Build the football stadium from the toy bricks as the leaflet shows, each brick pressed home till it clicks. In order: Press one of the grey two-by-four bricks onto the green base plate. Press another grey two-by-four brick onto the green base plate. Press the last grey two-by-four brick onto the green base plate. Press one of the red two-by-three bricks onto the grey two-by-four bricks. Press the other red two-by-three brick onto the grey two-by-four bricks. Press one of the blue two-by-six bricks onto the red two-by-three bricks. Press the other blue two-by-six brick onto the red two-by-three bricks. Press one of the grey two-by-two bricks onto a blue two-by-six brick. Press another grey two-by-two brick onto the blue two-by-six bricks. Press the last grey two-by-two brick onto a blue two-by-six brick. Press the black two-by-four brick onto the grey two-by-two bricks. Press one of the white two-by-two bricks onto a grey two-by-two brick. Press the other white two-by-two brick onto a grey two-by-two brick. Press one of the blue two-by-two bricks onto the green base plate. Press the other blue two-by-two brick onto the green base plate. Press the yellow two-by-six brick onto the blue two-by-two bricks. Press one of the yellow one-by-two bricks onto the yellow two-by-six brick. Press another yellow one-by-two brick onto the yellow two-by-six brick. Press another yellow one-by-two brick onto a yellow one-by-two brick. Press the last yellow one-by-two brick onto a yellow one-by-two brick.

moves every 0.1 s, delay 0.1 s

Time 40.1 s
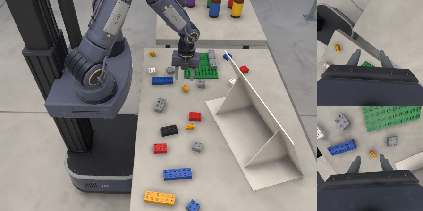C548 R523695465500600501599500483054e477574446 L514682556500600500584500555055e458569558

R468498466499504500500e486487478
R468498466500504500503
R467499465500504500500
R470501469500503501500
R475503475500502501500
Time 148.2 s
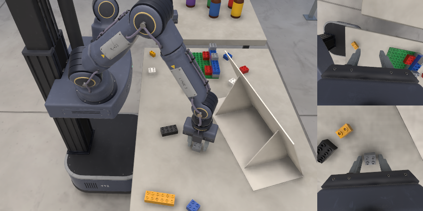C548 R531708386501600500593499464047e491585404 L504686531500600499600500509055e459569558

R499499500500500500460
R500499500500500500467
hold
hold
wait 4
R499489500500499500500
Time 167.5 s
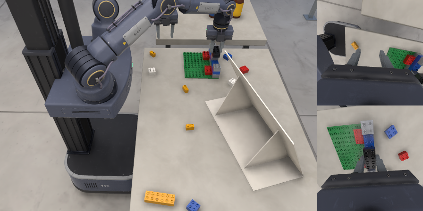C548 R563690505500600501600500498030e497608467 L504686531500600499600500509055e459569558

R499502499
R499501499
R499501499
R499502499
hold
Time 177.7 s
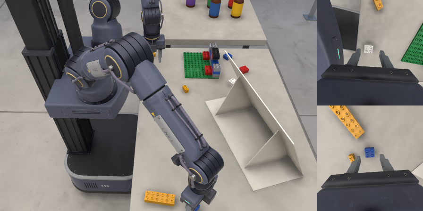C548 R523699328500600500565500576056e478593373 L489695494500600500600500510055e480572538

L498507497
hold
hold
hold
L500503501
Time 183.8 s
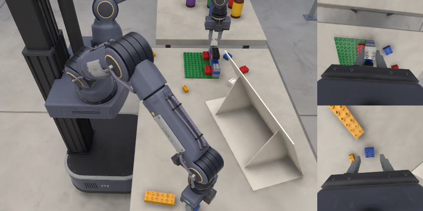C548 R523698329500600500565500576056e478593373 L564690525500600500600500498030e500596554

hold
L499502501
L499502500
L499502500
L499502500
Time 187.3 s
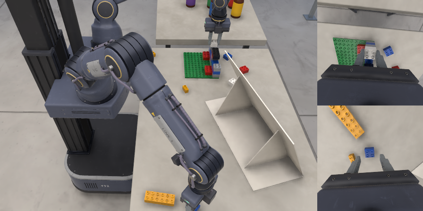C548 R523698328500600500565500576056e478593373 L564692525500600500600500498030e501597554

hold
L499499500
hold
hold
hold
L499489501
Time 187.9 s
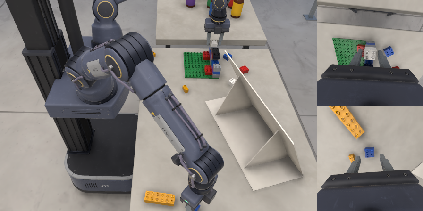C548 R523698329500600500565500576056e478593373 L564693525500600500600500498045e501597554

L500479499500499500504
L505474490500496500500
L510478480500491500500
L515487470500487500500
L518496463500484500506
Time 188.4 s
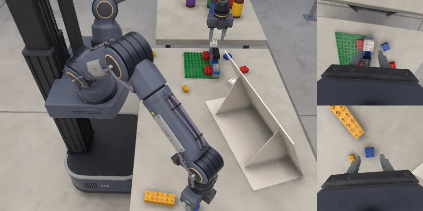C548 R523698329500600500565500576056e478593373 L566684521500600501600500504045e501595551

L520501460500482500500
L520501460500481499500
L517501461500482499500
L515502462500482499500
L513506460499484499500
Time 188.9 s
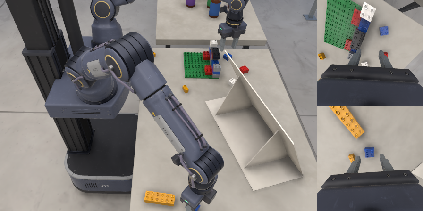C548 R523698328500600500565500576056e478593373 L576684501500600501594500535051e509601534

L510510461500487500506
L507514460500488500500
L503517461500489499500
L501520466499492499500
L500521474499494499497
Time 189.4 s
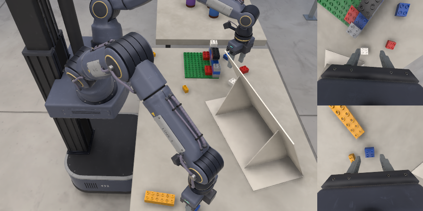C548 R523698328500600500565500576056e478593373 L581689481500600501583500556057e515612516

L500519486
L499516495500499500500
L499509500
hold
hold
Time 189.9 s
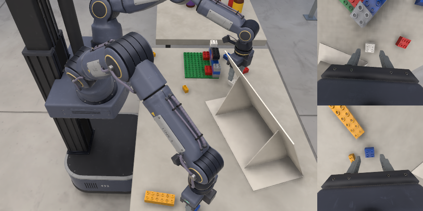C548 R523698328500600500565500576056e478593373 L581699472500600500579500562054e516619510

hold
hold
L499503501
L499507501
L498512502
L498513502499500499495
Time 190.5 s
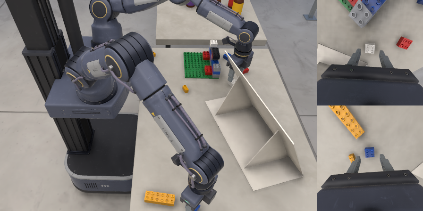C548 R523698328500600500565500576056e478593373 L581700472500600500579500562054e516619510

L498514502
L499514502500500500493
L499511501
L499507501
L499502501
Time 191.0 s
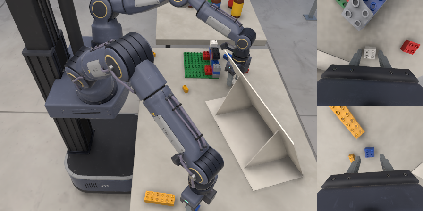C548 R523698328500600500565500576056e478593373 L581708472500600500579500561047e517623510

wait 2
L499499501500500500460
L499499501500500500460
L499499500500500500460
L499499500500500499460
hold
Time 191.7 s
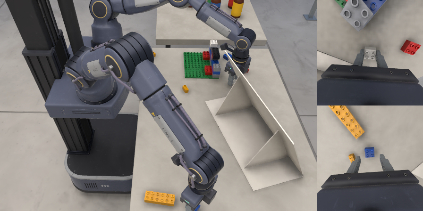C548 R523698328500600500565500576056e478593373 L581708472500600500579500561031e517623510

hold
hold
hold
L499490501
L499479501499501500500e499494504
L499467501499503500500
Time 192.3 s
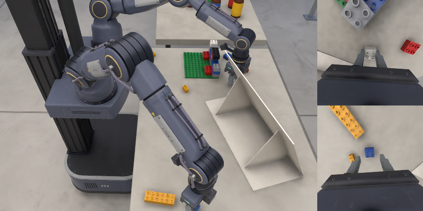C548 R523698328500600500565500576056e478593373 L581707472501600500579499561030e517622510

L499461502500503501500
L497457502500504500500
L494462504500505500500
L490472507500509500500
L486484510500514500500
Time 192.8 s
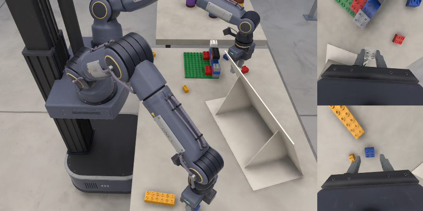C548 R523698328500600500565500576056e478593373 L580688473501600500583500556030e514612513

L482494513500517500500
L481497514500517500500
L480499515500517500500
L479499515500517500500
L480499514500516501500
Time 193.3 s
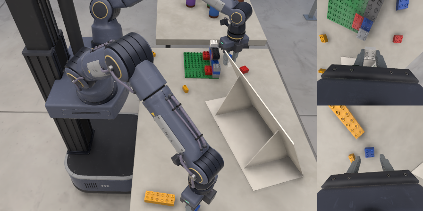C548 R523698328500600500565500576056e478593373 L572684479501600500595499531030e510602523

L481500514500516501500
L484503513500515500500
L487506510500513500500
L492510506501510500500
L497511503501506500500e505506504
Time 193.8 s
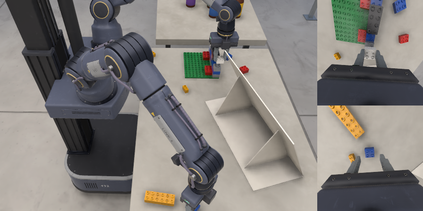C548 R523698328500600500565500576056e478593373 L563686485500600500600500504030e507597531

L498508501500503500500
L499503501
hold
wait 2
L500500500
L500501500
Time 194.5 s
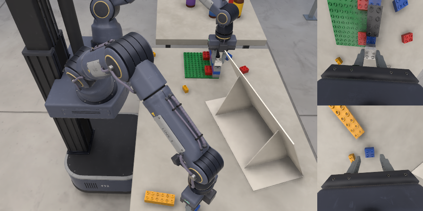C548 R523698328500600500565500576056e478593373 L562689485500600500600500498030e508598532

L500502500
L499502501
L499502501
L499502501
L500502501
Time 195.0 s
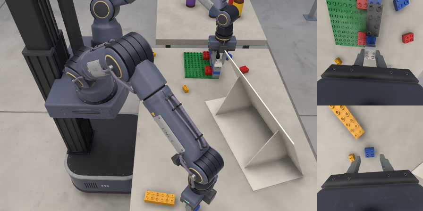C548 R523698328500600500565500576056e478593373 L563690485500600500600500498030e508599532

L500502501
L499502501
hold
L499501500
hold
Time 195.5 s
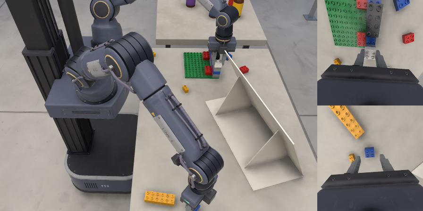C548 R523698328500600500565500576056e478593373 L563691485500600500600500498030e509600532

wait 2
L499502500500500500500
hold
L499503500
L499504500
L499505500
L499506501
L499506501
L499505501
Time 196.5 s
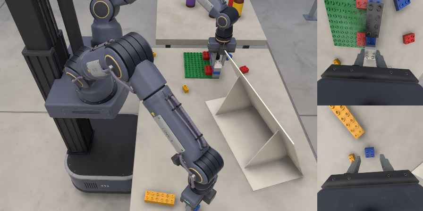C548 R523698328500600500565500576056e478593373 L563692485500600500600500498030e509600532

L499506501
L499507501
L499508501
L499509501
L499510501
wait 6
L498508501
L498505501
L499503501
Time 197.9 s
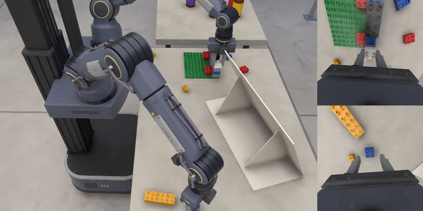C548 R523698328500600500565500576056e478593373 L563692485500600500600500498030e509600531

L499501500500500500515
hold
hold
hold
hold
hold
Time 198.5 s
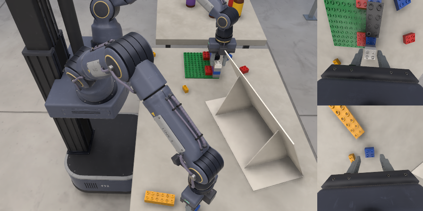C548 R523698328500600500565500576056e478593373 L563693485500600501600500498045e509600531

hold
hold
L499489501
L499480502
L502473507500497500500
L507474513500494500505
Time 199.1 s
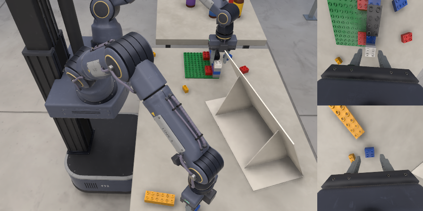C548 R523698328500600500565500576056e478593373 L563687485500600501600500498045e508598532

L514482522500489500500
L518492529500485500503
L519498533500483500500
L520499534499483500500
L520500534499483500500
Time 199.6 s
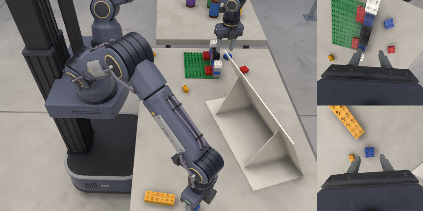C548 R523698328500600500565500576056e478593373 L571681498500600501598500522050e507597535

L519500531500483499500
L517502528500483499503
L514505526500484500500
L512515526500487500500
L510523524500491500500
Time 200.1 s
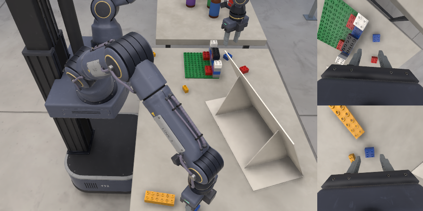C548 R523698328500600500565500576056e478593373 L581683513500600500587500549048e509602539

L506529518500495500500
L502529511500497499500
L500523505500498499500
L499517502
L499509500
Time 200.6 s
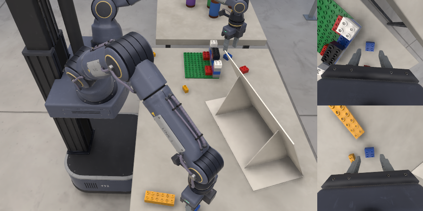C548 R523698329500600500565500576056e478593373 L583697520500600500583500556051e512610541

hold
hold
hold
L499503501
L499507501
L498512502
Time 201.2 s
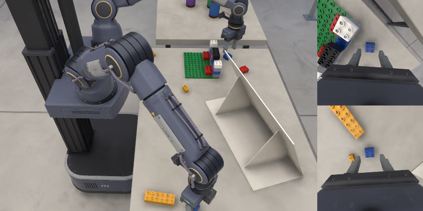C548 R523698328500600500565500576056e478593373 L583699520500600500583500556051e513611541

L498514502500501500503
L498516501
L499515501500500500496
L499512501
L500507501
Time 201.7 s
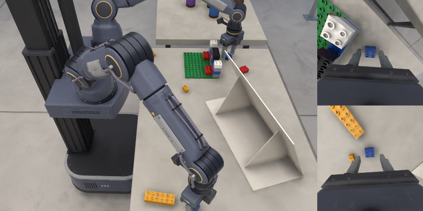C548 R523698329500600500565500576056e478593373 L583706520500600500583500556051e515615541

L499503500
hold
hold
L499499501500500500460
L499499501500500500460
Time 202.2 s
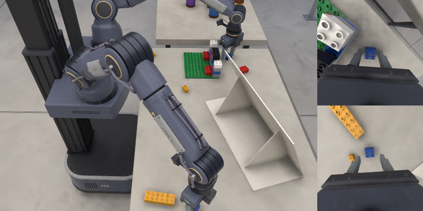C548 R523698329500600500565500576056e478593373 L583708520500600500583500556040e515616541

L499499501500500500467
hold
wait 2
L499489500500501500500
L499478500
L500465500500502500500
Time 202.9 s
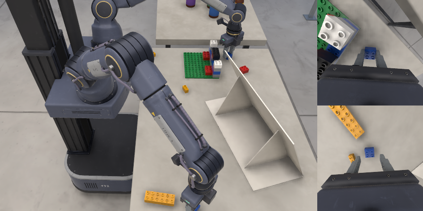C548 R524698329500600500565500576056e478593373 L583705520500600500583500555030e515615541

L499458501500503500500e493485503
L498454500500503500500
L494456500500504500500
L481466498500507500500
L466480496500511500500
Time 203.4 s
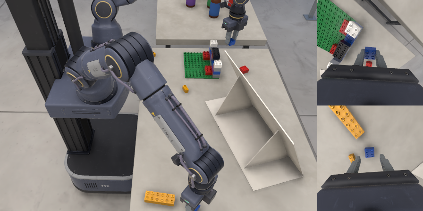C548 R523698328500600500565500576056e478593373 L582684519500600500587499550030e510605542

L457491496500514500500
L454497496499514501500
L453500495499513501500
L454500495500513501500
L453500495500514500500
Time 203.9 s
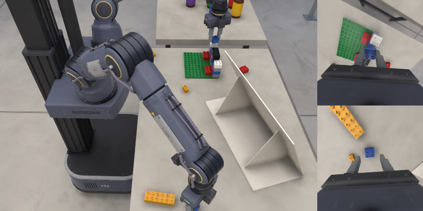C548 R523698329500600500565500576056e478593373 L559681517500600500596500528030e497590549

L453500495500514500500
L455503495500513501500
L459509495500513501500
L473523498500510501500
L488536500500507500500
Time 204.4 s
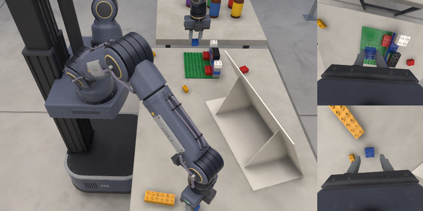C548 R523698329500600500565500576056e478593373 L537684514500600501600500504030e486580553

L497540501500504500500
L498536501500503500500e520518501
L498526501
L498517500500501500500
L499509500
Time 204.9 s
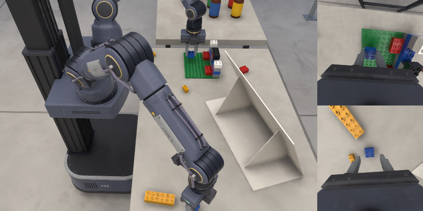C548 R524698329500600500565500576056e478593373 L535701514500600501600500498030e494588552

hold
hold
hold
L500500501499500499500
L500502501
L500503500499500499500
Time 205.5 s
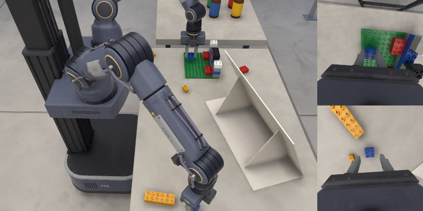C548 R523698329500600500565500576056e478593373 L535703514500600501600500498030e495589552

L500504500
L499503500
L499502500
L499502500
L500502501
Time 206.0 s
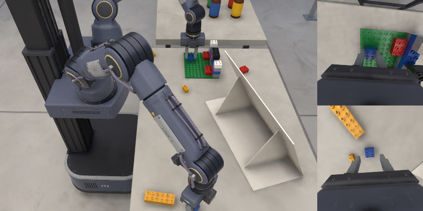C548 R523698329500600500565500576056e478593373 L536705514501600500600499498030e496590552

L500502501
L499502501
L499502501
hold
hold
hold
L498502501
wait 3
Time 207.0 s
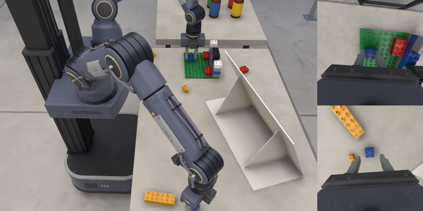C548 R523698328500600500565500576056e478593373 L536706514501600500600499498030e496590552

hold
hold
hold
L497502500
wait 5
L498501501
L498502501
L498503501
L498504501
L498505501
L498506501
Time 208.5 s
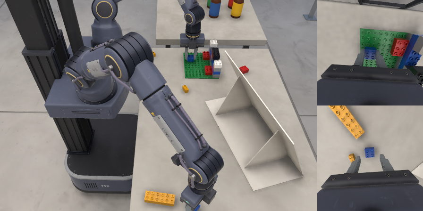C548 R523698328500600500565500576056e478593373 L535706514501600500600499498030e496590552

L498506501
L498506501
L498506501
L498507501
L498508501
L499509501
L499510501
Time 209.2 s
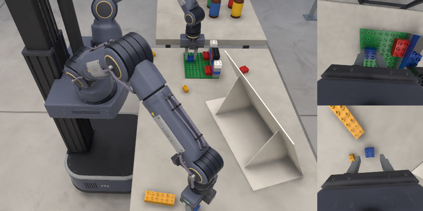C548 R523698328500600500565500576056e478593373 L535707514501600500600499498030e497591552

hold
L498511501
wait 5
L498509501
L498506501
L498504501
L498502501500500500515
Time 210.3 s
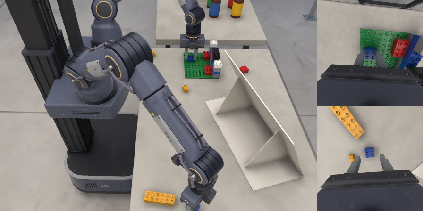C548 R523699328500600500565500576056e478593373 L535707514501600500600499498030e497591552

L498501501
hold
hold
hold
hold
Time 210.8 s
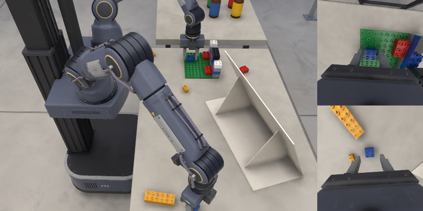C548 R523698329500600500565500576056e478593373 L535707514501600500600499498045e497591551

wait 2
L500489500
L498478501
L488474504500495500500
L477478507500490500503
L466487509500486500500
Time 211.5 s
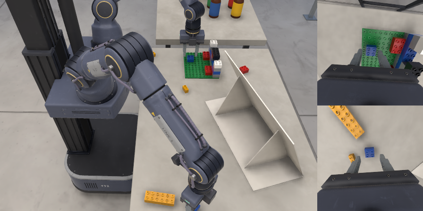C548 R523698329500600500565500576056e478593373 L535701514501600500600499498045e492586553

L460495511499483500500
L457499511499481500495
L457498511500481500500
L455499511500480501500
L457499511500481501500
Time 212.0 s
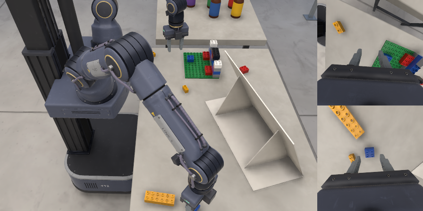C548 R523698329500600500565500576056e478593373 L514696519501600500595499530044e478576553

L460500511499481500500
L462500510499482500500
L467500508500484501500
L475501506500488501503
L482505505500493500500
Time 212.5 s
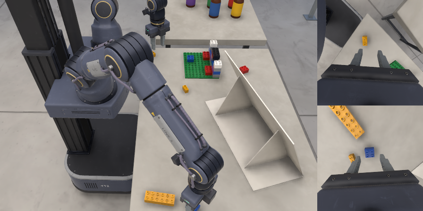C548 R523698329500600500565500576056e478593373 L494696524501600499580500560043e466570553

L487508504
L493506502
L497502501500500500496
hold
hold
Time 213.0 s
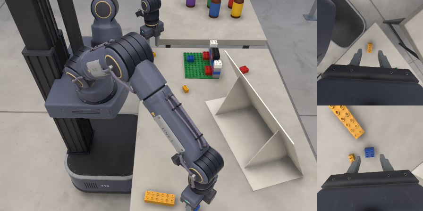C548 R523698329500600500565500576056e478593373 L488699526501600499576500565046e466569552

hold
hold
R499502501
R498506501
R497511502
R497514502499501500494
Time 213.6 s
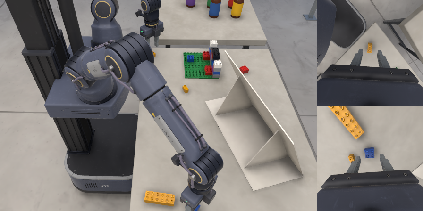C548 R523699329500600500565500576056e478594372 L488699526501600499576500565042e466569552

R498515502
R498514501500500500491
R498511500
R499506500500500500500
R500502501
